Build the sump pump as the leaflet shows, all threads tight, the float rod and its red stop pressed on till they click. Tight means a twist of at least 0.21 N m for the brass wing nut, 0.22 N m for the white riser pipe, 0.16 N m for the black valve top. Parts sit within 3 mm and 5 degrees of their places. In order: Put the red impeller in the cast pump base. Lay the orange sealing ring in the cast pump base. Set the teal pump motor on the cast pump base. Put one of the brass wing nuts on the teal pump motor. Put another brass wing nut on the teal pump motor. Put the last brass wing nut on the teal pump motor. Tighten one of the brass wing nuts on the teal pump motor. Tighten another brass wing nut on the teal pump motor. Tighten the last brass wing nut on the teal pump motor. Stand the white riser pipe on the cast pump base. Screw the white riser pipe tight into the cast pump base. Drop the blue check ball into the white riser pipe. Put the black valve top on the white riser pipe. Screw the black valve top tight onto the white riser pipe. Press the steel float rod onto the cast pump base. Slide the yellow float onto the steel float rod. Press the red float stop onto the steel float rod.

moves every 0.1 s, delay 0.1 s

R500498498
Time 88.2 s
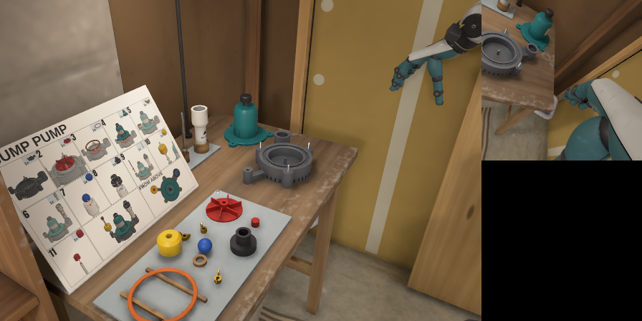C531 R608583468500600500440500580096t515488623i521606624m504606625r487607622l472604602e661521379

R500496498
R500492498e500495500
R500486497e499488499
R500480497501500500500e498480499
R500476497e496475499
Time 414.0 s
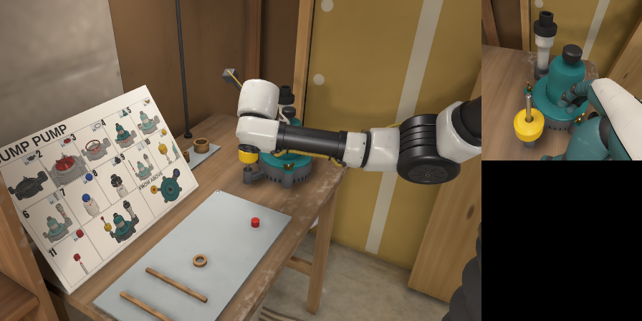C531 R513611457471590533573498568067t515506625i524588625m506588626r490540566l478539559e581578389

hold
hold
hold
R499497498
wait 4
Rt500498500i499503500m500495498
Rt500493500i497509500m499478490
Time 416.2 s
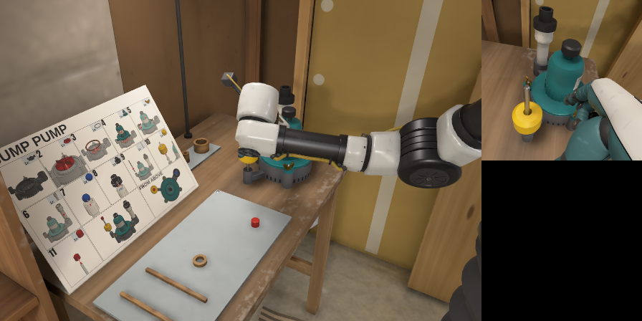C531 R513613453472591532572499569060t515495624i515597626m506544574r490540566l478539559e581580387

R501523452497500498500t500512500i500492499
R502524452497500498500t500514500i500490500
R503524453497500498500t500512500i500488500
R504522456497500498500t500501500i500498500
R504518463t501507499i501492499m500500499r500501499l501500499
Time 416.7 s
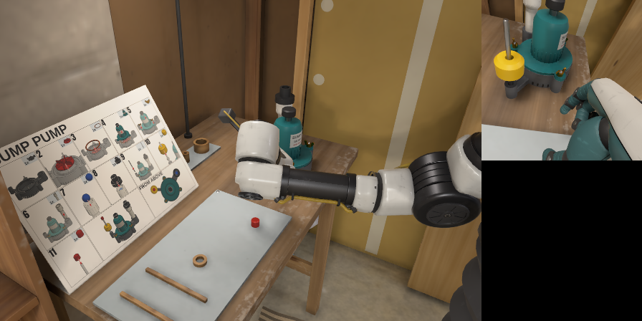C531 R514625430475593527572499569031t515516624i515580626m506544574r490540566l478539559e582588371

R503513472498500499500t500502500i500496500m501500500r500501500l501500500
R502507484t500499500i500499500m500500501
Rt500506499i500492499m500500499r500500499l500500499
R500499499t500501500i500499500m500500501r500499500l500500501
Rt500507499i500493499m500500499r500500499l500500499
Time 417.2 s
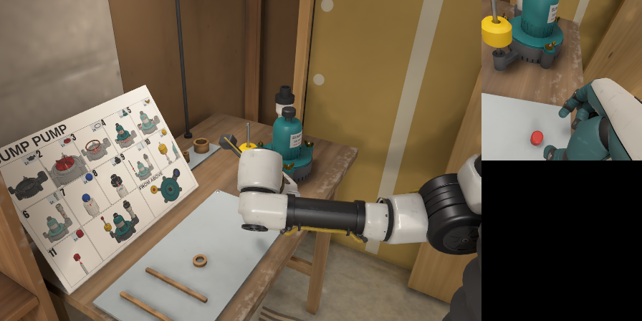C531 R515631418476594525573500569025t515519624i515574625m506544574r490541565l479539559e583590362

Rt500497501i500503501m500500501r500500501l500500501
R498502501
R494509504
R491517507
R490522508
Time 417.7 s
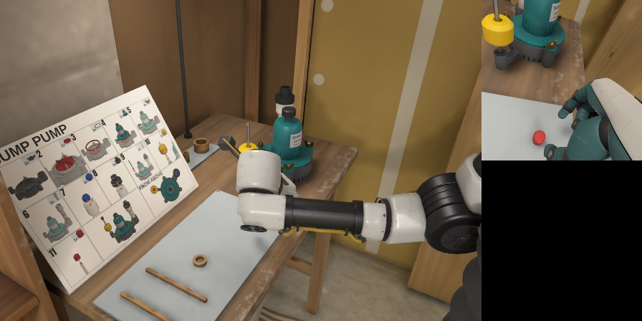C531 R514633419477594525572500569024t515520625i515574626m506544574r490540566l479539560e582590363

R492523506
R496520503
R499514500
R501508499
R501503499
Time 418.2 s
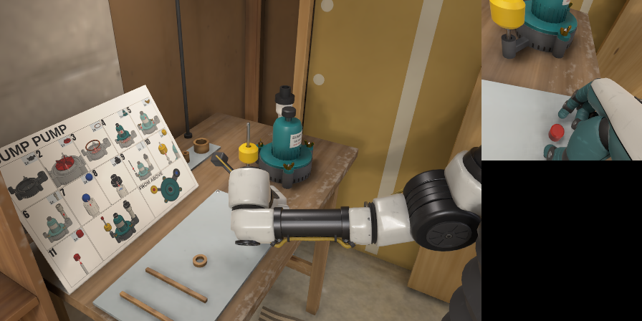C531 R511644422477594525572500569025t515519625i515574626m506544574r490540566l479539560e577589363

hold
hold
R500499499t500508500i500493500
Rt499514500i500487500
R500498499t499514499i500487499
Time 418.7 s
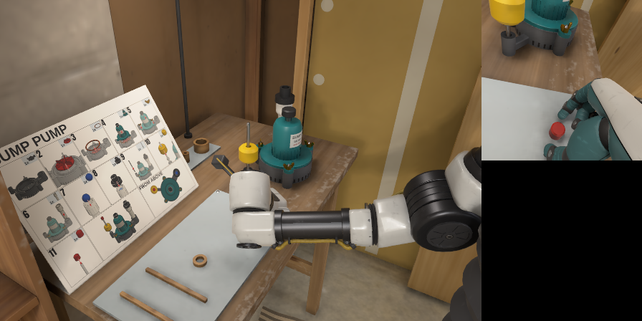C531 R511645422476594525572500569019t516523625i515571626m506544574r490540566l479539560e577589362

R501492499t499506498i500494498
R501484499t500509497i501491497m500500497r500500498l500500498
R500479499i501490497r500500497l501500497
R500481499t501505499i501494499m500500497r500500497
R500488499t501506499i501495499m500500497r500500497l501500497
